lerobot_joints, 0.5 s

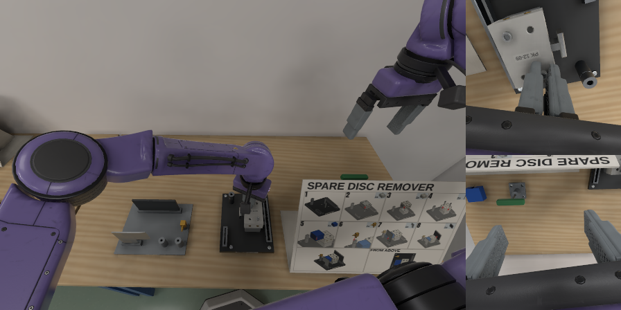R joints 169 81 48 114 10 -164 116, 353 -382 383, 0 0 -100, 10 99 0, 94. L joints 108 -11 65 84 -45 -77 67, 391 -139 98, 0 0 -100, 64 77 0, 9. Torso joints 795. Base. Camera 126 -18 657, 63 -16 -76, -24 -97 0
{"right_j1.pos": 169.1, "right_j2.pos": 81.2, "right_j3.pos": 47.7, "right_j4.pos": 114.5, "right_j5.pos": 10.0, "right_j6.pos": -164.2, "right_j7.pos": 116.0, "right_grip.pos": 100, "left_j1.pos": 108.3, "left_j2.pos": -10.9, "left_j3.pos": 65.0, "left_j4.pos": 83.7, "left_j5.pos": -45.3, "left_j6.pos": -77.2, "left_j7.pos": 67.4, "left_grip.pos": 10, "t1.pos": 794.8, "forward.pos": 0.0, "left.pos": 0.0, "turn_left.pos": 0.0}

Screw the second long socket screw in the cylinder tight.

{"right_j1.pos": 169.4, "right_j2.pos": 81.4, "right_j3.pos": 47.4, "right_j4.pos": 114.6, "right_j5.pos": 10.2, "right_j6.pos": -164.6, "right_j7.pos": 116.3, "right_grip.pos": 100, "left_j1.pos": 97.1, "left_j2.pos": -7.0, "left_j3.pos": 74.8, "left_j4.pos": 83.4, "left_j5.pos": -54.2, "left_j6.pos": -89.4, "left_j7.pos": 5.6, "left_grip.pos": 8, "t1.pos": 795.4, "forward.pos": 0.0, "left.pos": 0.0, "turn_left.pos": 0.0}
